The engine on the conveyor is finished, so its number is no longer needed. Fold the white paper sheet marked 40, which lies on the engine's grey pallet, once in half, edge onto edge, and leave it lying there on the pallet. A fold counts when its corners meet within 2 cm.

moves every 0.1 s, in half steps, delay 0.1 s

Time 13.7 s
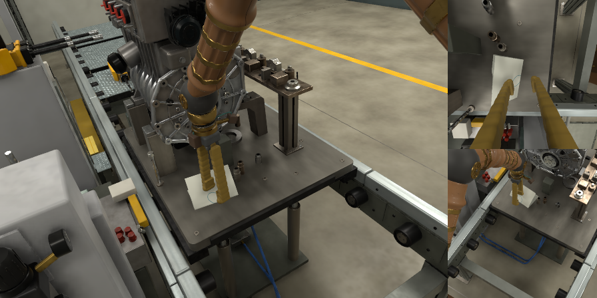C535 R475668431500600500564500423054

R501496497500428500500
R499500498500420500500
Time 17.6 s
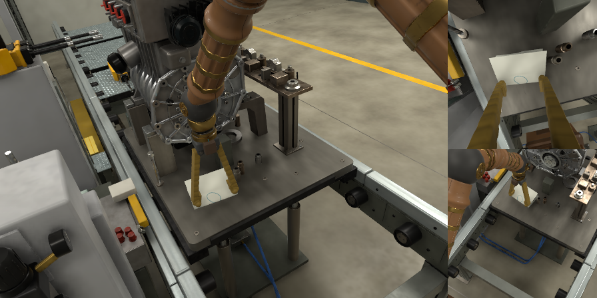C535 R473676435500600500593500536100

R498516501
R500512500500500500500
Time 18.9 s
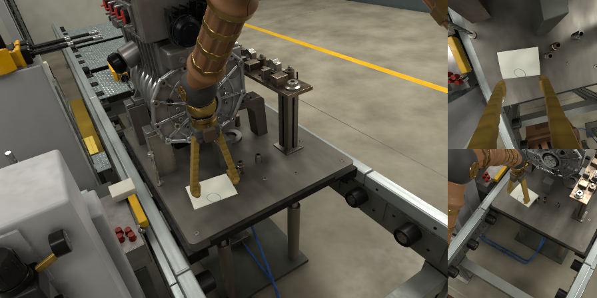C535 R476661431499600501593500536104

R524428457
R521442461
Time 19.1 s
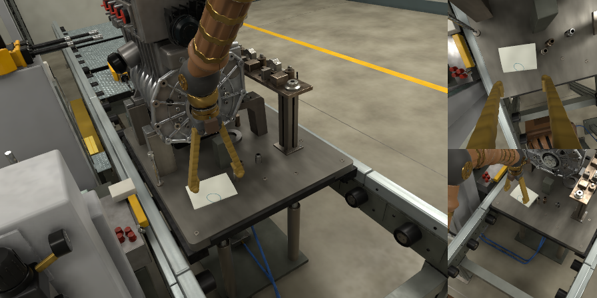C535 R478652427499600501593500536121

R517458470
R513472479
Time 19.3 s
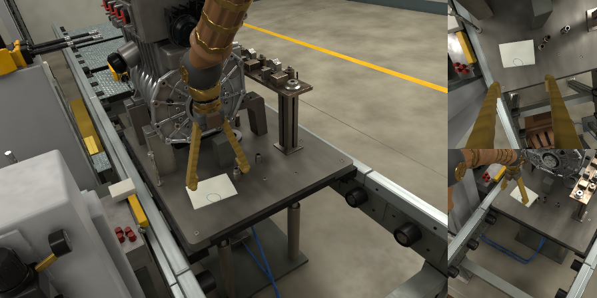C535 R480647423499600501593500536139

R507486487
hold
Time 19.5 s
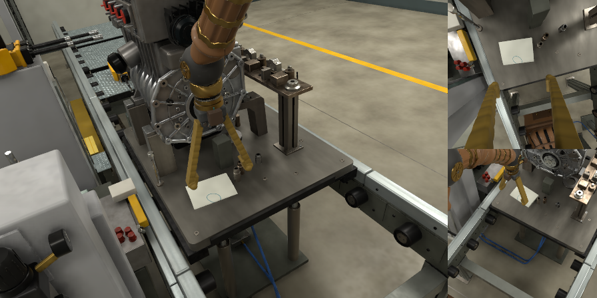C535 R482644421500600501593500536140

hold
hold
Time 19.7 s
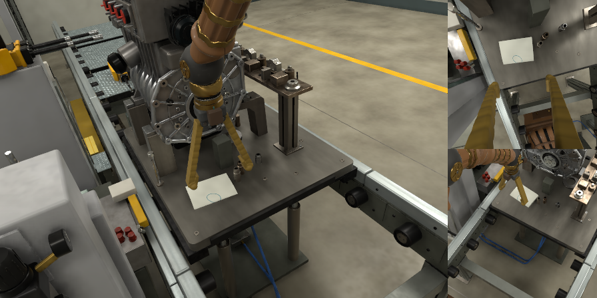C535 R482644420500600500593500536140

hold
hold
hold
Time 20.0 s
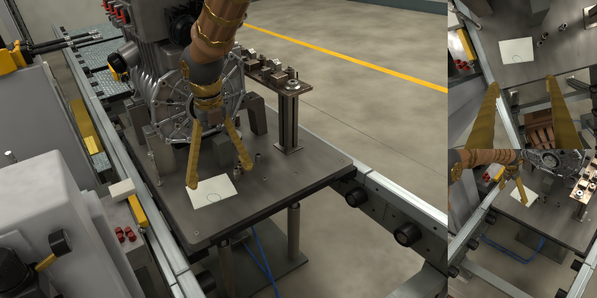C535 R482644420500600500593500536140

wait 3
R502498499
hold
hold
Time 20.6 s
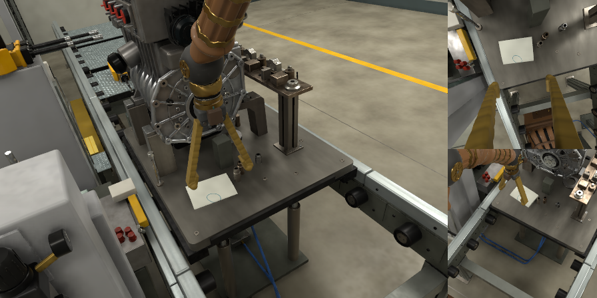C535 R482644420500600500593500536140

hold
hold
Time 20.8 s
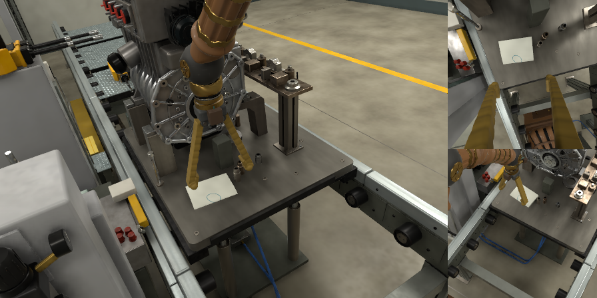C535 R482644420500600500593500536140

hold
hold
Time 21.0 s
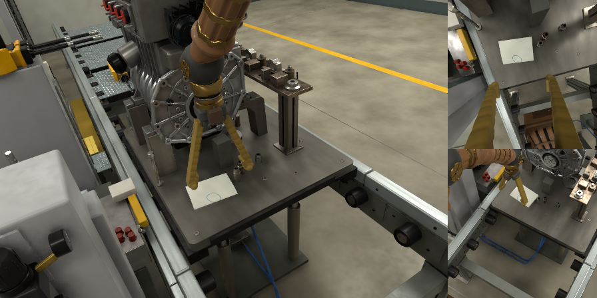C535 R482644420500600500593500536140

done
